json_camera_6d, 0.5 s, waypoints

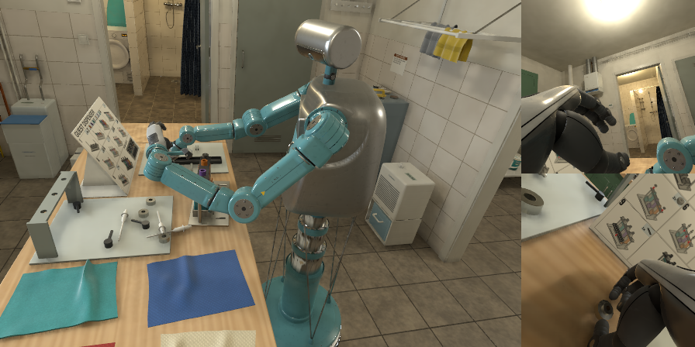R -413 24 1381, -8 87 49, -97 5 -25, 20, tips 16 22 106, 17 71 107, 6 44 75. L -333 -130 1131, 3 -6 100, 50 87 3, 40, tips 15 -19 124, 24 -75 125, 7 -74 125. Base. Camera 740, 8 -87 -49
{"right": {"position": [-0.413, 0.024, 1.381], "rotation": [0.240, 0.499, -0.833, -0.967, 0.051, -0.249], "gripper": 0.020, "thumb": [0.016, 0.022, 0.106], "index": [0.017, 0.071, 0.107], "middle": [0.006, 0.044, 0.075]}, "left": {"position": [-0.333, -0.130, 1.131], "rotation": [0.866, -0.497, -0.058, 0.499, 0.866, 0.033], "gripper": 0.040, "thumb": [0.015, -0.019, 0.124], "index": [0.024, -0.075, 0.125], "middle": [0.007, -0.074, 0.125]}, "base": [0.000, 0.000, 0.000]}

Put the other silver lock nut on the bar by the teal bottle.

{"right": {"position": [-0.414, 0.027, 1.383], "rotation": [0.203, 0.501, -0.841, -0.976, 0.031, -0.218], "gripper": 0.021, "thumb": [0.016, 0.022, 0.107], "index": [0.017, 0.071, 0.108], "middle": [0.006, 0.044, 0.075]}, "left": {"position": [-0.332, -0.130, 1.131], "rotation": [0.866, -0.496, -0.058, 0.499, 0.866, 0.034], "gripper": 0.041, "thumb": [0.015, -0.019, 0.124], "index": [0.024, -0.075, 0.125], "middle": [0.007, -0.074, 0.125]}, "base": [0.000, 0.000, 0.000]}
